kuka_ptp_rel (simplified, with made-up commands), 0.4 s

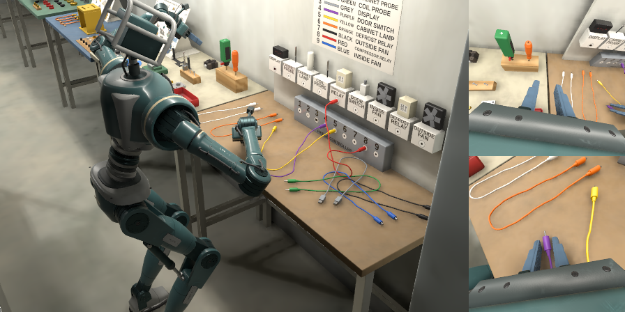R joints 44 46 -61 122 -123 54 4, 429 -52 18, 34 62 -71, 87 -49 0, 22. L joints 135 86 -104 113 -88 73 18, 469 388 303, 70 -14 -70, -20 -98 0, 30. Torso joints 329. Base. Camera -488 -1530 1021, 43 74 -53, 85 -52 -4

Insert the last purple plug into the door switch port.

R: PTP_REL {A1 -0.09, A2 -0.44, A3 -0.36, A4 -0.90, A5 0.32, A6 -0.58, A7 -1.10}
R: GRIP(0.3)
L: PTP_REL {A1 -0.07, A2 -0.06, A3 -0.05, A4 -0.15, A5 0.03, A6 -0.09, A7 -0.09}
